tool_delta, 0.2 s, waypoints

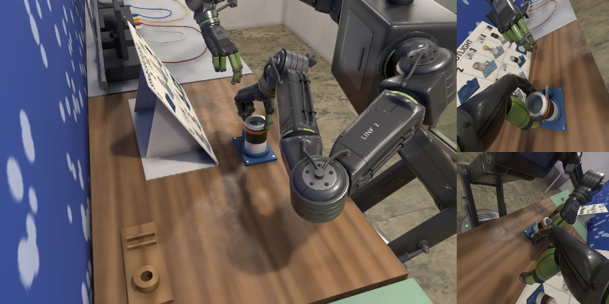R -8 515 1024, 0 100 0, 59 0 -81, 76, tips 14 1 124, 23 92 125, 6 93 125, -10 40 66, -22 39 59. L 70 551 829, 3 100 3, 69 1 -73, 52, tips 15 -11 124, 23 -79 126, 6 -79 125, -10 -43 56, -22 -42 51. Base. Camera 658, 0 62 78, 100 0 0

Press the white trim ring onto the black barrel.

R499500500500500500501t500500500i500501499m501502500r500500500l500500500 L500500500500500500485t501469494i499516497m500514497r500500500l500500500 B500499500
